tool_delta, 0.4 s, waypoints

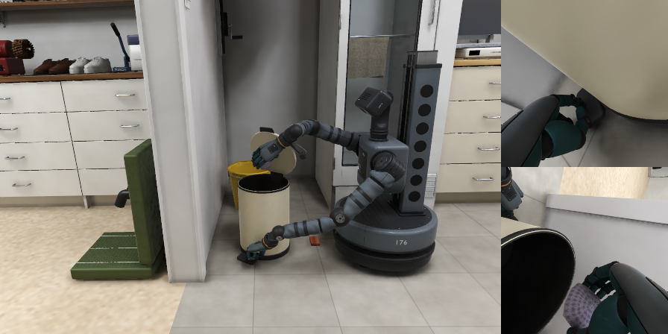R 48 451 1484, -27 62 74, -82 25 -51, 58, tips 15 10 124, 20 83 126, 4 84 126, -13 83 122, -28 80 109. L -3 878 1330, -11 99 -3, 82 7 -57, 0, tips 33 -78 94, 29 -109 122, 5 -41 64, -10 -38 59, -22 -37 55. Camera 898, -1 30 95, 100 3 0

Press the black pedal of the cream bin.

R500501500500500500503t500497500i500502500m500502500r500502500l500502500 L502505506497500501500t500500500i500504501m500500500r500500501l500500501
